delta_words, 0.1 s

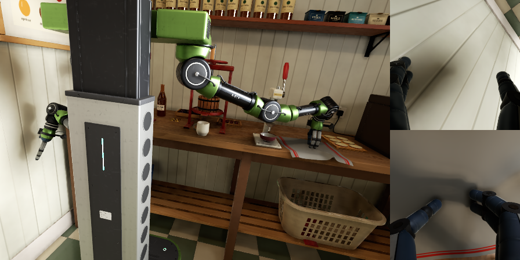R 684 336 1043, 0 100 -1, -22 -1 -98, 43, tips 0 -30 146, 12 30 146, -12 31 147. L -804 485 1017, -58 79 21, 33 46 -82, 126, tips 0 75 145, 12 -74 147, -12 -74 147. Camera 1263, 3 29 96, 100 -10 0

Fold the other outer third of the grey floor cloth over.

R right 1 down 6 away 7 ccw 1 tipright 1 open 3t500496501i500501500m500497500 L right 1 tipaway 0
